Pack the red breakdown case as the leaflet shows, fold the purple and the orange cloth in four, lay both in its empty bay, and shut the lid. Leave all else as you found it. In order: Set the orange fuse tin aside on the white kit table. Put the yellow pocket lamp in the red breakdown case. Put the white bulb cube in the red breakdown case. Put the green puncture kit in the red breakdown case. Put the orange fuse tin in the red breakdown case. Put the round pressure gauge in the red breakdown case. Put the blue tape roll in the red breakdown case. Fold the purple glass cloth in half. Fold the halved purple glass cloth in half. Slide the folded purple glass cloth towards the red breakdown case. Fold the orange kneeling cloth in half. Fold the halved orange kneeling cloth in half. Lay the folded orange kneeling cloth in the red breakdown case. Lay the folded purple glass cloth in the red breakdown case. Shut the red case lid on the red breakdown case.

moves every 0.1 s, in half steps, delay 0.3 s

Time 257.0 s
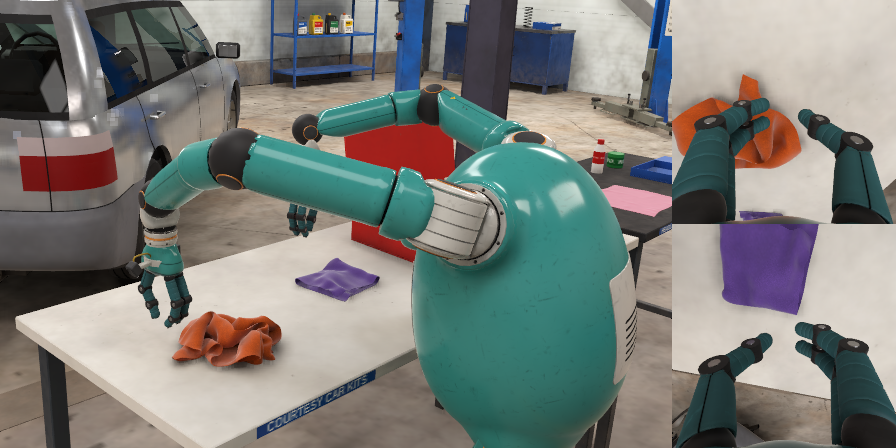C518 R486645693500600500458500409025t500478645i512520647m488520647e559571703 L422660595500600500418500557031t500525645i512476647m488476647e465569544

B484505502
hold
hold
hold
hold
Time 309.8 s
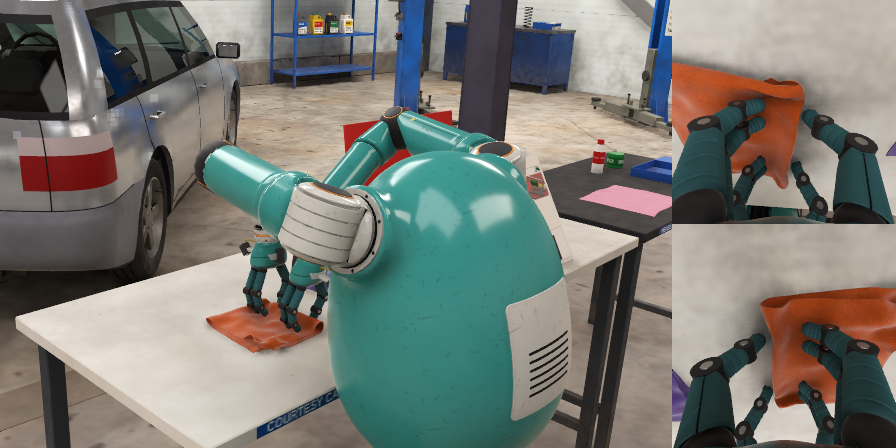C518 R488674628491599504433497426040t500471645i512527645m488528647e536580676 L468675646504600491567503574040t500529645i512472645m488472646e452583586

Rt500505500i500497501m500495500 L501510501t500495500m500504500
Rt500505500i500502501m500495500 Lt500495500m500504500
Rt500505500m500494500 Lt500495500i500498502m500504500
Rt500505500m500494500 Lt500495500m500504500
Rt500505500m500494499 Lt500495500m500504500
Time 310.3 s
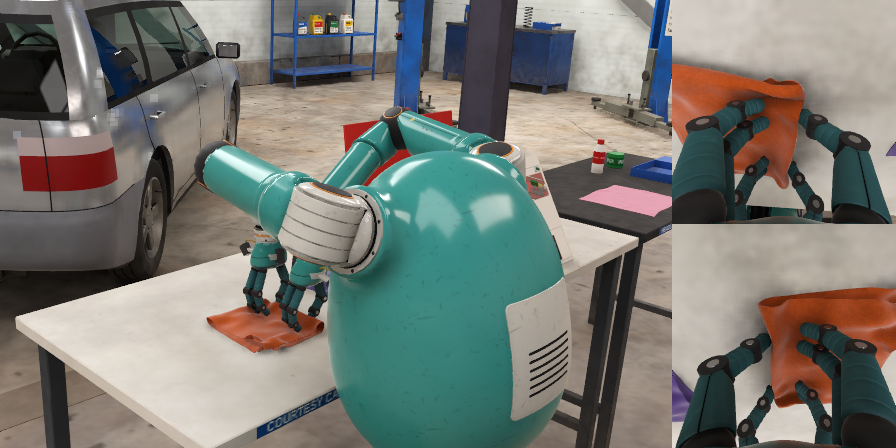C518 R488674628491599504433497426027t500478645i512525645m488521647e536580676 L468675646505600492567503574030t500522645i512471645m488477646e452583586

Rt500505500m500494499 Lt500495500m500504500
Rt500505500m500493499 Lt500495500m500505500
Rt500505500 Lt500495500
Rt500505500m500495500 Lt500495500m500505500
Rt500505500m500494500 Lt500495500m500505500
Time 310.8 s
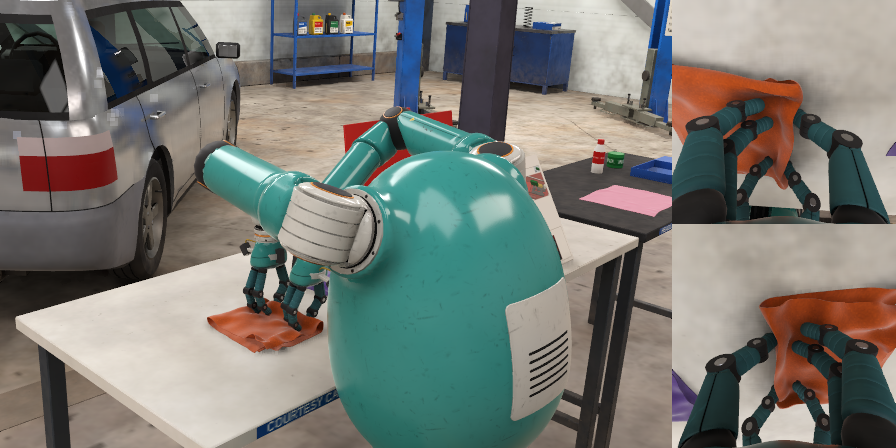C518 R488674628491599504433497426018t500486645i512526645m488515647e536580676 L468675646505600492567503574021t500514645i512471645m488481647e452583586

Rt500505500 Lt500495500m500505500
Rt500506500m500498499 Lt500495500m500506500
Rt500506499 Lt500495500m500506499
Rt500507499 Lt500495500m500502499
Rt500507497i500498501m500493498 Lt500494498i500502501m500506498
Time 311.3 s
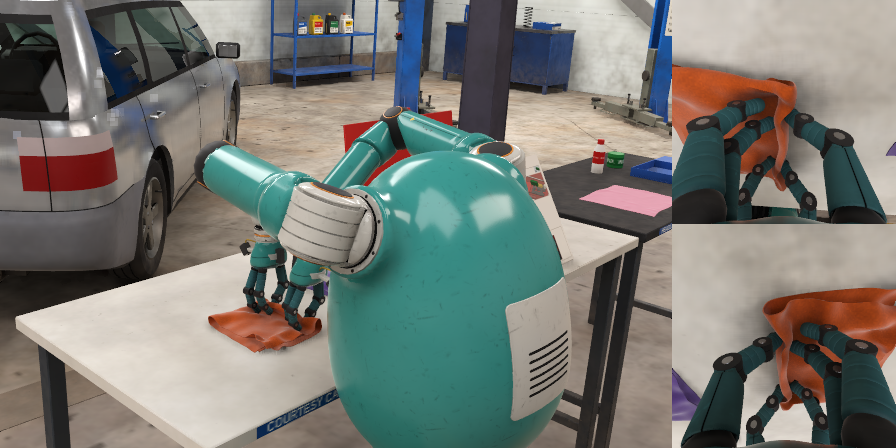C518 R488674628491599504433497426011t500490646i512526645m488513648e536580676 L468675646505600492567503574012t500508646i512472645m488484647e452583586

R501508501t500517491i500489498m500484494 Lt500484491i500512498m500515494
Rt500526483i500480495m500476489 Lt500475483i500521495m500523490
Rt500526482i500479493m500475488 Lt500474482i500523494m500524489
Ri500482494 Li500517495
Rt500523484 Lm500525488
hold
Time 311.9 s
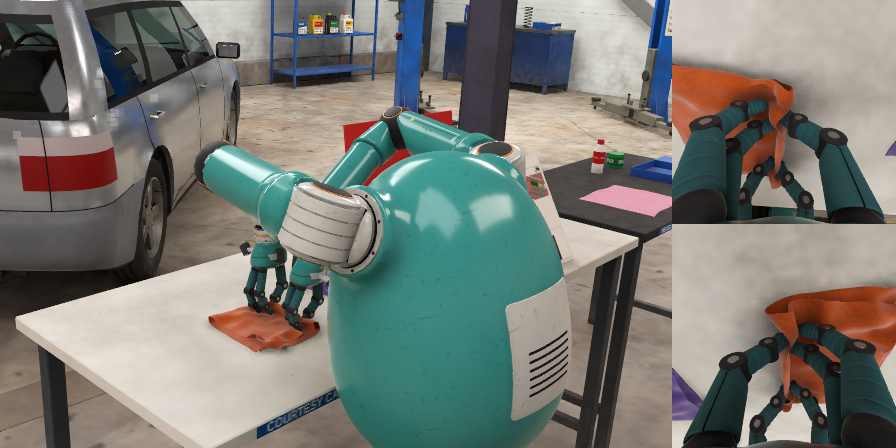C518 R488674628491599505433497426001t500498644i512522645m488511647e536580675 L469675646505600492567503574000t500500643i512478644m488487647e452583586

hold
hold
Lm500525489
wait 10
R503506500499500499500
hold
hold
hold
R499480499 L496484498
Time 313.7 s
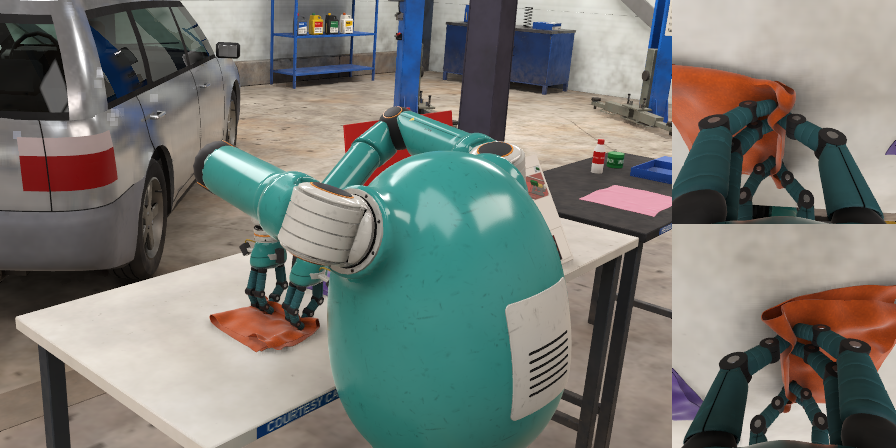C518 R488675628491599504433497426000t500499643i512517644m488511647e536580675 L469675646505600492567503574000t500499642i512484643m488487646e451584586

R496452496 L492456497
R492426494t500522486 L487424498
R490412492i500490496 L486410496i500511496
R484412488500498500500m500475488 L476406492
R472416484t500522485i500489496e493444480 L465412485500500500500
R456426478503500500500m500474488e475454472 L449422479501498501500
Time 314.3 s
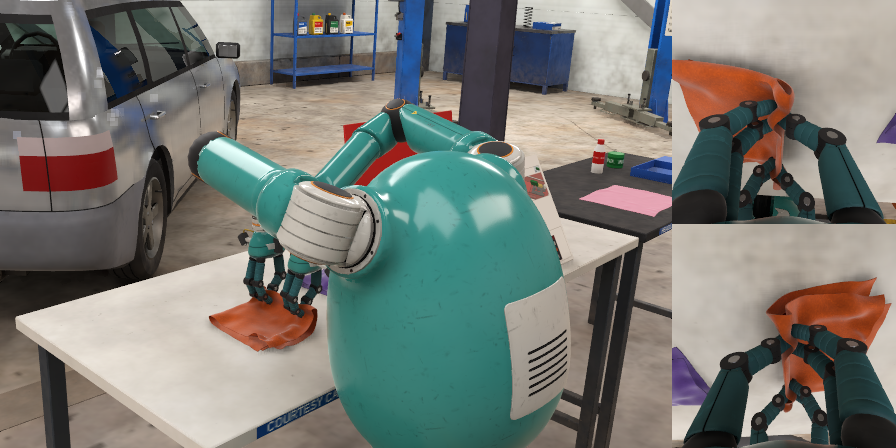C518 R487665628491600505433497426000t500501642i512514643m488511647e537574675 L467666646506599492567502574000t500498642i512485643m488487646e449577584

R441436470503500503500e461468465 L436434474503498503500
R431452465501498501500e451482461 L425450468503498503500e466462453
R424460463501496501500e444486453 L417456464503498503500
R421466460503498503500 L416462463503498503500
R421470460503498503500m500474487 L416466463503498503500
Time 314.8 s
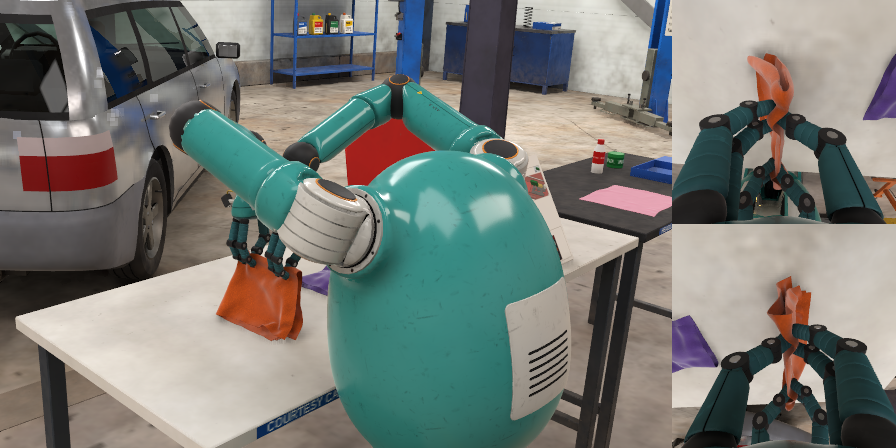C518 R478644623490599506433498425000t500501643i512514643m488512647e534561670 L458645641505600493566502575000t500498642i512485643m488487647e442564575

R420470459503498503500 L414466464504498504500
R421470460503498503500 L414466464503498506500
R419468460504498504500 L413466463503498506500
R423470462504498504500e454498434 L416466463
R434474465501498504500e463498441 L429472469503498503500
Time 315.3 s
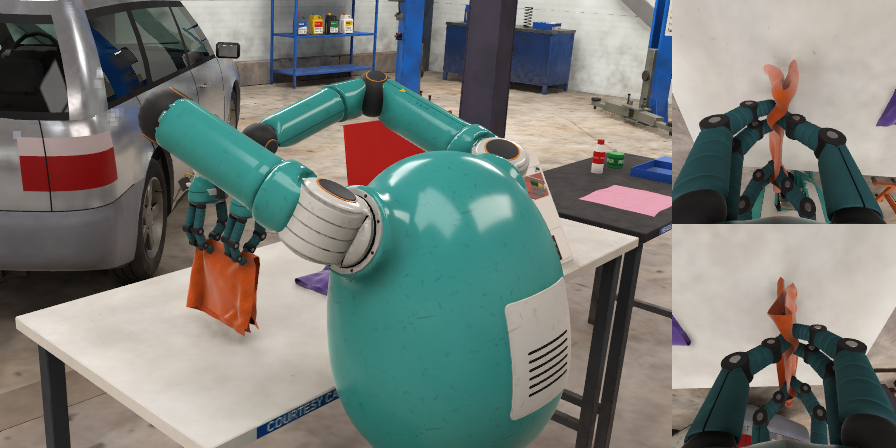C518 R457634613487599508435498424000t500501643i512514643m488512647e519559656 L436635630502600496565501576000t500498642i512485643m488487647e433557561

R452480473 L446480476
R474492486 L468488488
R492500494
hold
hold
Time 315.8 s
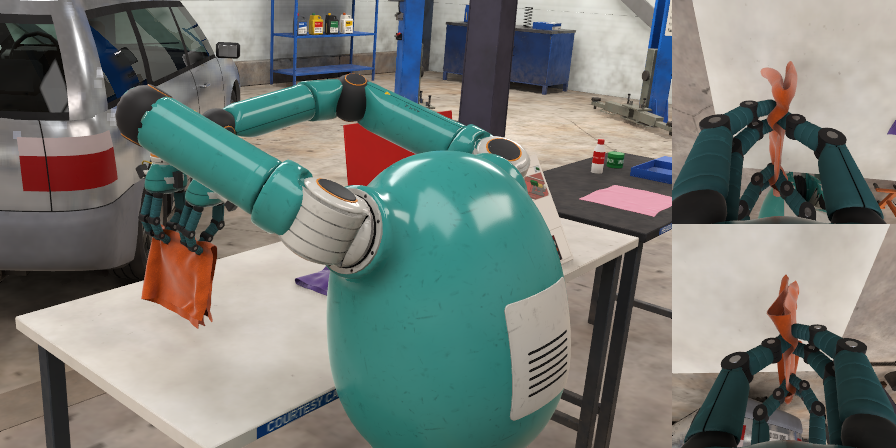C518 R438626604485598510436498423000t500501643i512514643m488512647e509559641 L418627621499600498564502577000t500498642i512485643m488487647e429555550

hold
hold
hold
hold
hold
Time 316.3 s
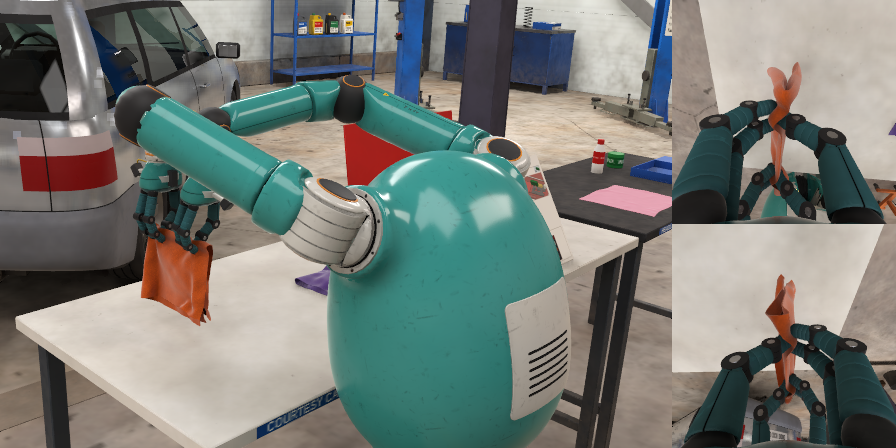C518 R437626603484598510436497423000t500501643i512514643m488512647e508559640 L416627620499600498564502577000t500498642i512485643m488487647e428555549

hold
hold
hold
hold
hold
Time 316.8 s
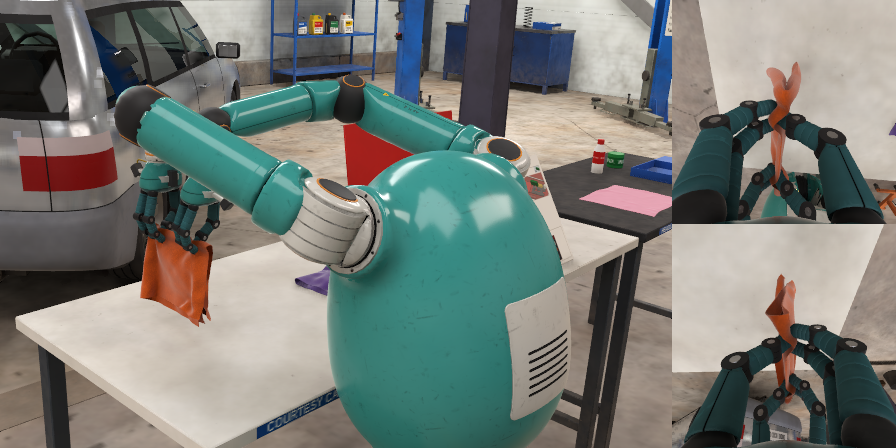C518 R437626603484598510436497423000t500501643i512514643m488512647e508559640 L416627620499600498564502577000t500498642i512485643m488487647e428555549

hold
hold
hold
hold
hold
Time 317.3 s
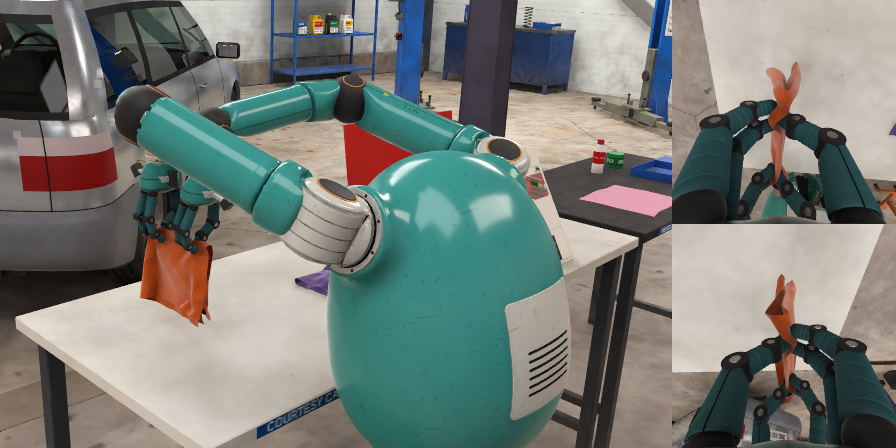C518 R437626603484598510436497423000t500501643i512514643m488512647e508559640 L416627620499600498564502577000t500498642i512485643m488487647e428555549

hold
hold
hold
hold
hold
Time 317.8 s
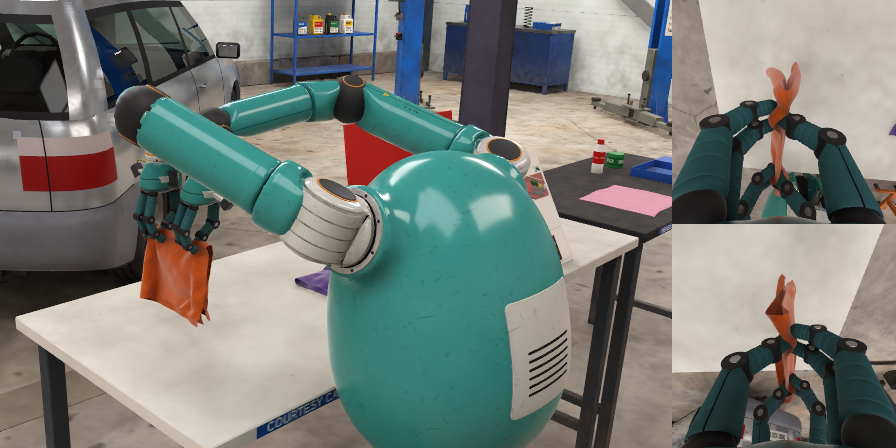C518 R437626603484598510436497423000t500501643i512514643m488512647e508559640 L416627620499600498564502577000t500498642i512485643m488487647e428555549

hold
hold
hold
hold
hold
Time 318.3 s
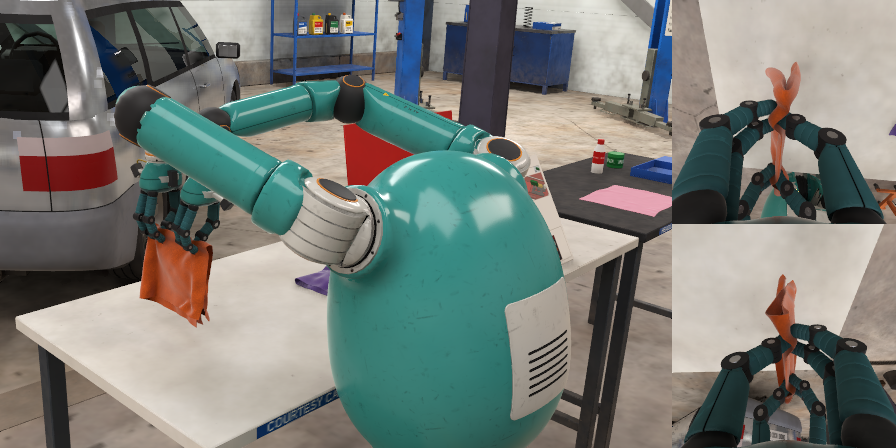C518 R437626603484598510436497423000t500501643i512514643m488512647e508559640 L416627620499600498564502577000t500498642i512485643m488487647e428555549

hold
B500498500
B500496500
B500494499
B501492499
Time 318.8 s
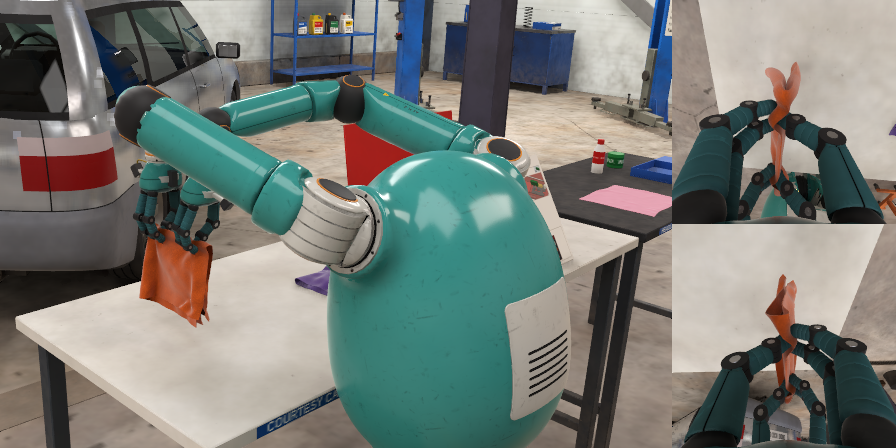C518 R437626603484598510436497423000t500501643i512514643m488512647e508559640 L416627620499600498564502577000t500498642i512485643m488487647e428555549

B501489499
B501487499
B501485499
B502482498
B502480498
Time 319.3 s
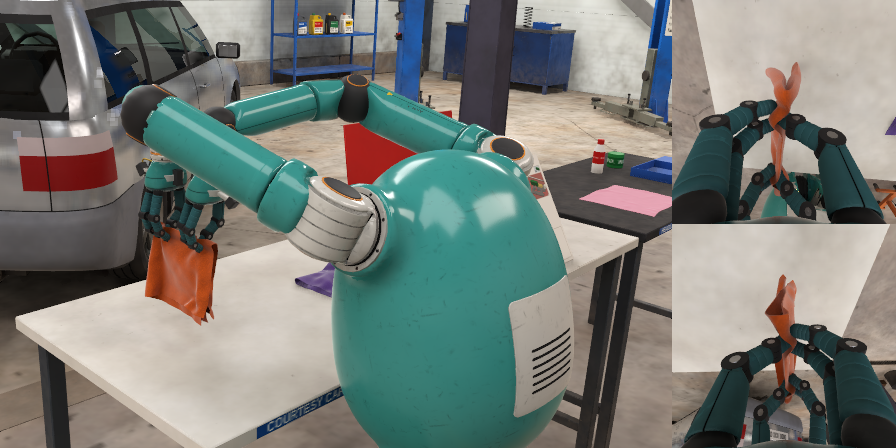C518 R439626606484598510436497423000t500501643i512514643m488512647e510559643 L419627623499600498564502577000t500498642i512485643m488487647e431555553

B502478498
B502476498
R503500497 B502474497
B503471497
B503470497
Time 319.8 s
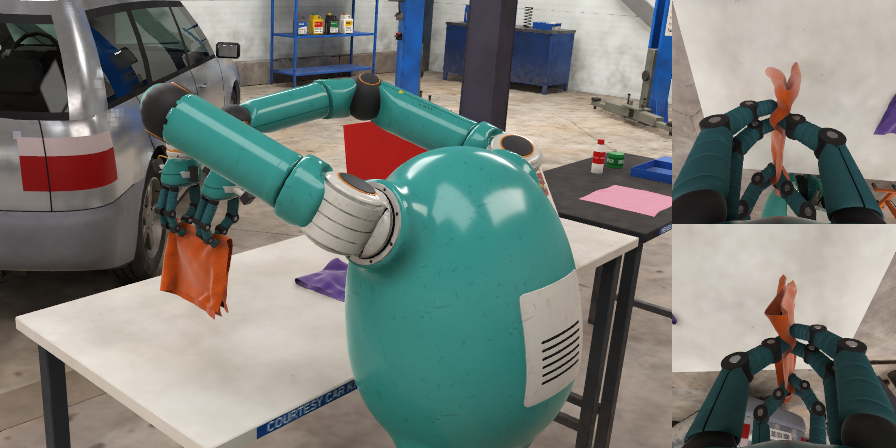C518 R446626615484598510436497424000t500501643i512514643m488512647e517559651 L425627632499600498564502577000t500498642i512485643m488487647e437555561

B503469497
B503467497
B503465497
B503464497
B503464496
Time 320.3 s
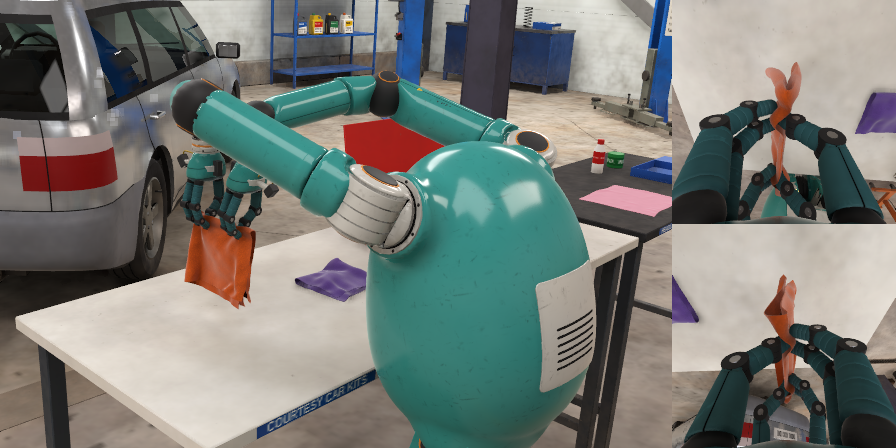C518 R456626629484598510435497424000t500501643i512514643m488512647e528559663 L436627646499600498565502576000t500498642i512485643m488487647e446555575

B503462496
B504462496
B504461496
B504460496
B503460496
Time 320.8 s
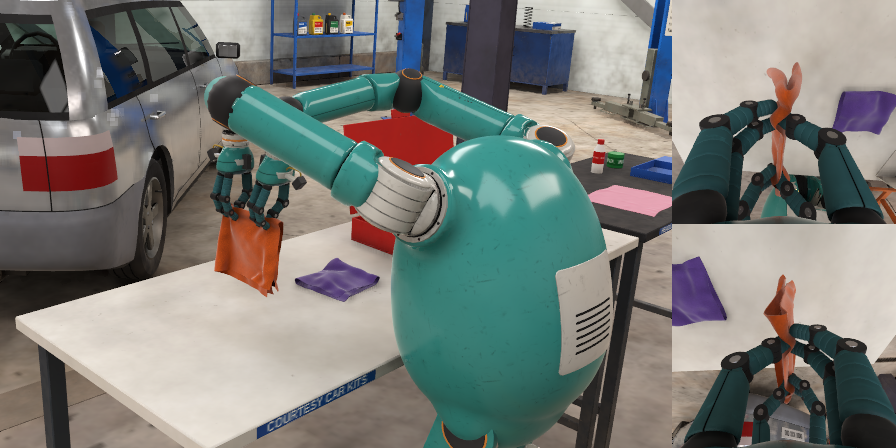C518 R469626645484598510434497425000t500501643i512514643m488512647e541559679 L449627663499600498566502575000t500498642i512485643m488487647e459555592

B503460496
B504460497
B504460497
B504460496
B503460496
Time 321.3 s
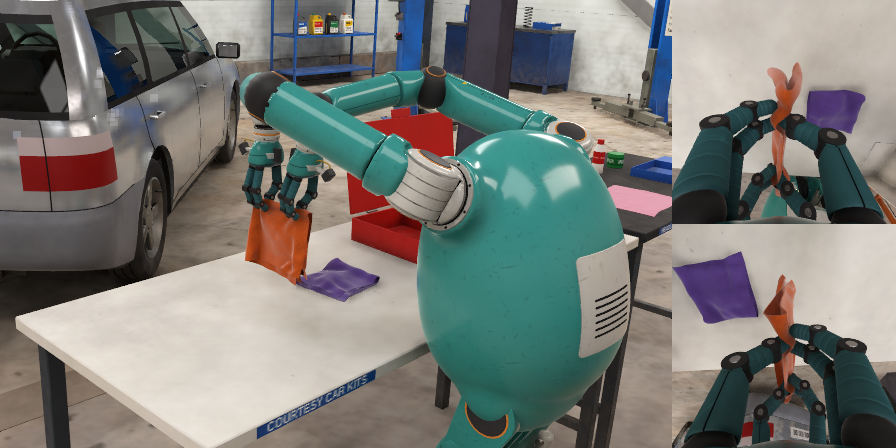C518 R484626663485598511433497426000t500501643i512514643m488512647e556559696 L464627681499600498567502574000t500498642i512485643m488487647e472555610

B503461496
B503462496
B504462496
B504463497
B503465497
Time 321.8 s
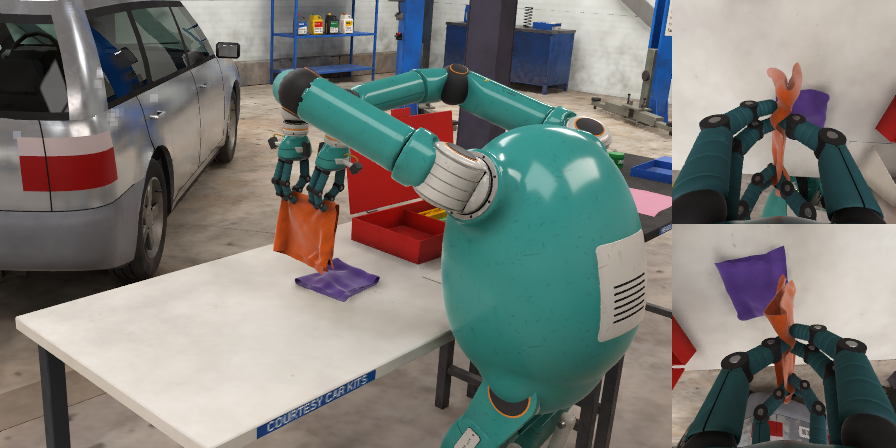C518 R499626681485598511432497427000t500501643i512514643m488512647e572559713 L479627700499600498568502573000t500498642i512485643m488487647e486555628

B503466497
B503468497
B503469497
B502471497
B502473497
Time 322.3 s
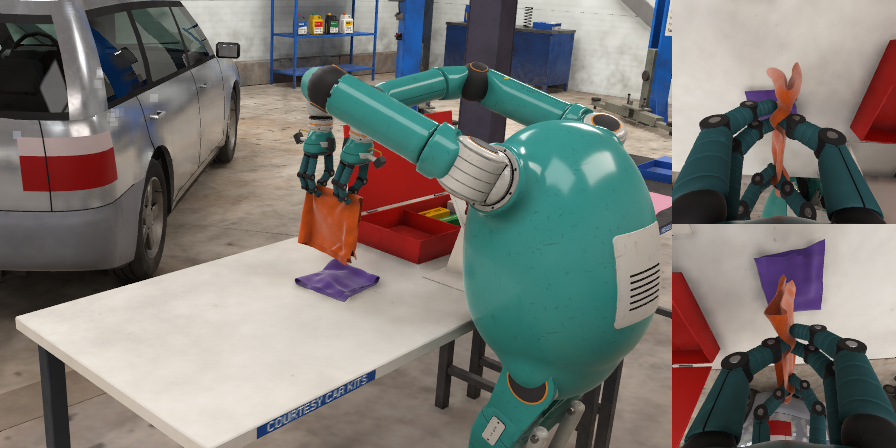C518 R512626698485598511431497428000t500501643i512514643m488512647e586559728 L493627716499600498569502572000t500498642i512485643m488487647e499555644

B502474497
B502476498
B502479498
B502481498
B502483498
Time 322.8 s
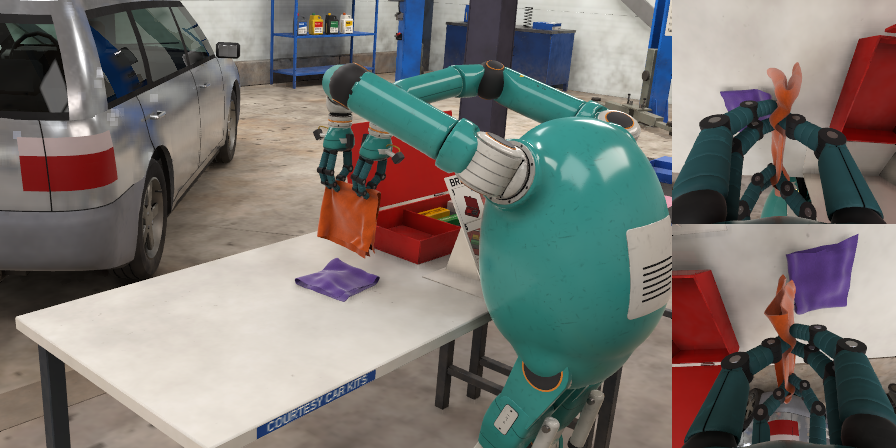C518 R523626710485598511430497429000t500501643i512514643m488512647e597559740 L504627729499600498570502571000t500498642i512485643m488487647e510555657

B502485499
B501488499
B501491499
B500493499
B500495500
